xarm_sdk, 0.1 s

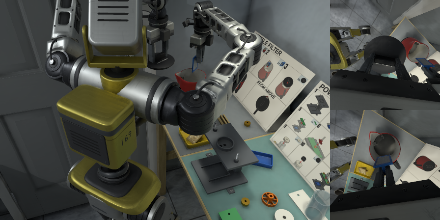R 527 -38 253, 1 -1 -100, 100 -6 1, 7. L 351 60 327, 0 0 -100, 96 -29 0, 55. Base. Camera -470 -418 841, 68 37 -63, 48 -88 0
right.set_servo_cartesian([527.2, -38.0, 252.6, 179.5, 0.5, 86.7])
right.set_gripper_position(51)
left.set_servo_cartesian([350.6, 60.1, 326.5, -179.9, 0.0, 73.0])
left.set_gripper_position(423)
base.move(0.0, 0.0, 0.0)

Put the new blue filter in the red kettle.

right.set_servo_cartesian([530.3, -2.7, 242.5, 179.9, 0.2, 105.2])
right.set_gripper_position(0)
left.set_servo_cartesian([350.8, 60.2, 326.8, -179.9, 0.1, 73.0])
left.set_gripper_position(346)
base.move(0.1, 0.0, 0.0)
